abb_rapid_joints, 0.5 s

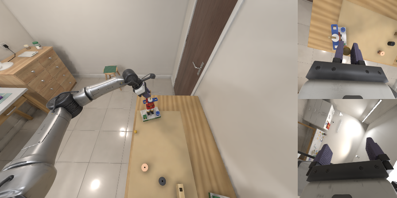R joints 139 7 9 103 143 -54 102, -157 -241 988, -85 49 -20, -41 -35 84, 94. L joints 69 47 -67 90 -93 67 -22, 620 227 344, 27 -46 -85, -86 -51 0, 22. Torso joints 490. Base. Head 25 51. Camera 229 32 833, 57 27 -78, 43 -90 0
T_ROB_R: MoveAbsJ [138.8,6.5,8.8,102.8,143.4,-53.6,102.3], vmax, fine, tool0;
T_ROB_R: g_MoveTo 94.0;
T_ROB_L: MoveAbsJ [68.5,46.7,-66.6,89.8,-92.9,67.1,-22.0], vmax, fine, tool0;
T_ROB_L: g_MoveTo 22.2;
Set_torso [489.6];
Set_base [0.0,0.0,0.0];
Set_head [25.3,51.1];

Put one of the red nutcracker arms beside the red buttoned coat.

T_ROB_L: MoveAbsJ [67.5,46.4,-65.7,80.8,-90.2,67.0,-31.6], vmax, fine, tool0;
T_ROB_L: g_MoveTo 18.8;
Set_base [0.1,0.0,0.0];
